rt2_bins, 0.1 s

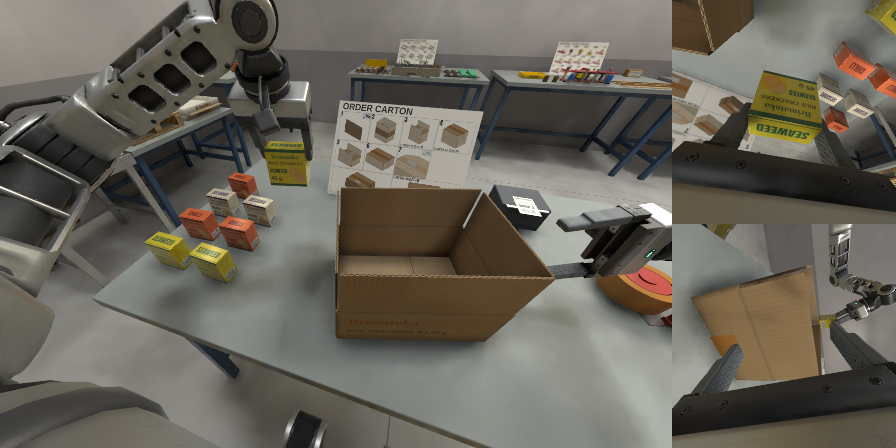R 455 -234 178, -29 93 -24, -7 23 97, 110. L 480 241 268, 36 9 -93, -23 97 0, 74. Base. Head 18 42. Camera 120 26 451, 71 23 -67, 31 -95 0

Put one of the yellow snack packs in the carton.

0 128 128 128 128 128 128 0 119 109 133 128 129 131 106 128 128 128 128 128
